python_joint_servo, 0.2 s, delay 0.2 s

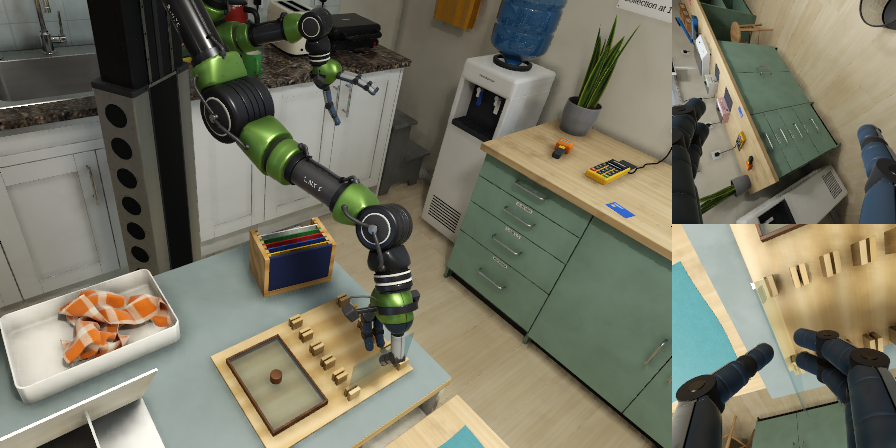R joints 20 34 49 -24 -50 -141, 673 -472 103, 0 0 -100, -65 76 0, 18, tips 0 -18 145, 12 17 147, -12 17 147. L joints -2 -28 140 0 -99 0, 404 211 238, 79 -2 -61, -61 2 -79, 126, tips 0 75 145, 12 -74 147, -12 -74 147. Torso joints 828. Base. Camera 686 -1028 779, -18 78 -60, 94 31 12
right.servo_j([0.346, 0.600, 0.863, -0.425, -0.874, -2.455])
right.gripper.move(0.018)
right.move_thumb(0.000, -0.018, 0.145)
right.move_index(0.012, 0.017, 0.147)
right.move_middle(-0.012, 0.017, 0.147)
left.servo_j([-0.031, -0.495, 2.435, 0.000, -1.721, 0.004])
left.gripper.move(0.126)
left.move_thumb(0.000, 0.075, 0.145)
left.move_index(0.012, -0.074, 0.147)
left.move_middle(-0.012, -0.074, 0.147)
torso.move(0.828)
base.move(0.000, 0.000, 0.000)

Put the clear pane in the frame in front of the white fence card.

right.gripper.move(0.000)
right.move_thumb(0.000, -0.006, 0.144)
right.move_index(0.012, 0.003, 0.143)
right.move_middle(-0.012, 0.009, 0.147)
